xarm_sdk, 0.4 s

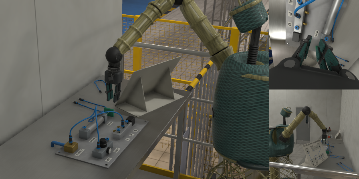R 702 -144 165, 1 2 -100, 93 -38 0, 26. Base. Camera 526 1764 1036, 3 -92 -40, -100 -5 3
arm.set_servo_cartesian([702.4, -144.3, 164.5, 179.7, -1.2, 67.8])
arm.set_gripper_position(195)
base.move(0.0, 0.0, 0.0)

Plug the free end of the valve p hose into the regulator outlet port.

arm.set_servo_cartesian([741.6, -160.4, 159.8, 181.2, 6.0, 83.9])
base.move(0.1, 0.0, 0.0)
